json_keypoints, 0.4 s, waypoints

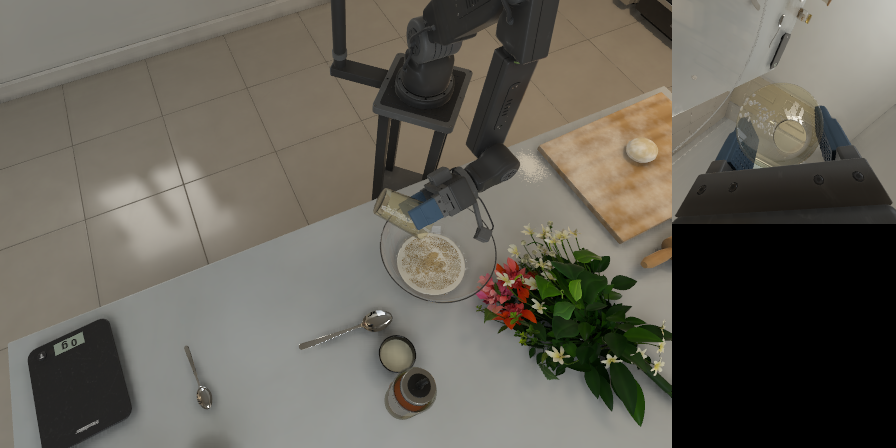R 347 77 195, 72 -66 -24, 55 33 77, 67. Camera 748 107 900, -42 -20 -89, -37 93 -3
{"arm": {"points": [261.2, 155.5, 224.1, 323.0, 62.6, 162.0, 371.5, 91.2, 228.9]}}

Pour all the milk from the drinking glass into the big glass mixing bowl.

{"arm": {"points": [277.8, 153.0, 236.1, 335.1, 71.2, 158.8, 379.8, 79.8, 222.5]}}
